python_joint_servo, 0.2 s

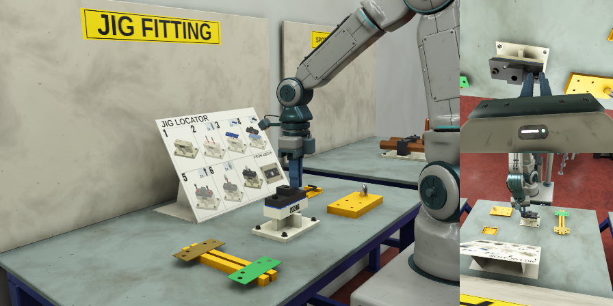R joints -150 -5 -145 125 -3 51 173, 418 21 107, 0 1 -100, 23 -97 -1, 12. Torso joints 396. Camera -159 858 376, 68 -71 -18, -73 -69 -4
arm.servo_j([-2.612, -0.085, -2.530, 2.184, -0.054, 0.893, 3.020])
arm.gripper.move(0.012)
torso.move(0.396)

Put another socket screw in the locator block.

arm.servo_j([-2.589, -0.083, -2.513, 2.187, -0.055, 0.893, 2.902])
arm.gripper.move(0.022)
